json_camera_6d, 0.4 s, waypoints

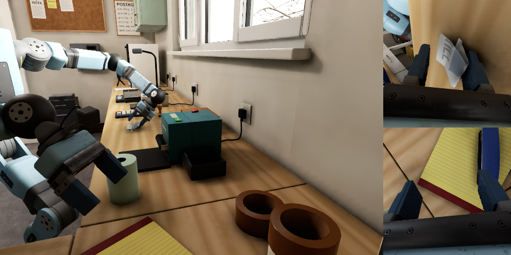R -154 106 409, 69 72 9, -20 30 -93, 85. L -288 -29 1180, -68 73 6, 70 61 38, 48. Camera 1153, -1 -95 -31
{"right": {"position": [-0.154, 0.106, 0.409], "rotation": [0.696, -0.624, -0.355, -0.201, 0.305, -0.931], "gripper": 0.085}, "left": {"position": [-0.288, -0.029, 1.180], "rotation": [-0.237, -0.300, 0.924, 0.696, 0.611, 0.377], "gripper": 0.048}}

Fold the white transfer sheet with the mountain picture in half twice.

{"right": {"position": [-0.154, 0.106, 0.408], "rotation": [0.696, -0.624, -0.355, -0.201, 0.305, -0.931], "gripper": 0.085}, "left": {"position": [-0.276, -0.036, 1.181], "rotation": [-0.238, -0.300, 0.924, 0.696, 0.611, 0.378], "gripper": 0.066}}
